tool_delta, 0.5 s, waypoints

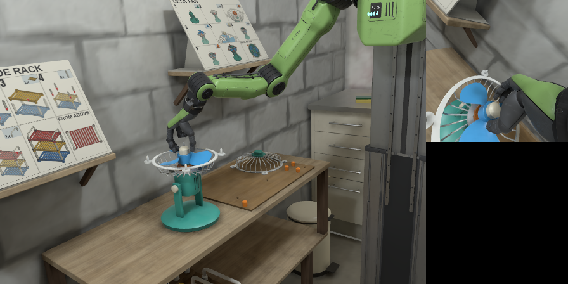R -123 358 1207, 11 99 5, -86 7 50, 48, tips 15 15 124, 24 78 126, 6 78 126, -10 40 66. Base. Camera 613, -2 27 96, 100 7 0

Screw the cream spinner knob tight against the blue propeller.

R502498500483466427501t500500500i500500500m500499500r500500500 B500500500
